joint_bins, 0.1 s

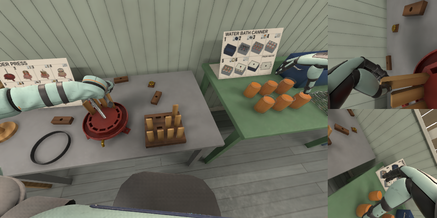R joints 93 109 -79 119 109 -64 27, 442 -388 386, 8 -19 -98, 93 37 0, 81, tips 13 -10 103, 18 89 104, 3 90 105. L joints 60 73 -69 113 51 -81 66, 527 343 195, 16 55 -82, -96 28 -1, 7, tips 13 -29 104, 21 -47 106, 6 -49 105. Torso joints 286. Base. Camera 111 5 646, 59 5 -81, 7 -100 -1

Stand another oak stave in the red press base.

128 128 128 128 128 128 128 255 128 128 128 128 128 128 128 128 128 126 128 128 130 125 126 132 0 128 128 128 128 128 128 128 128 128 128 128 128 128
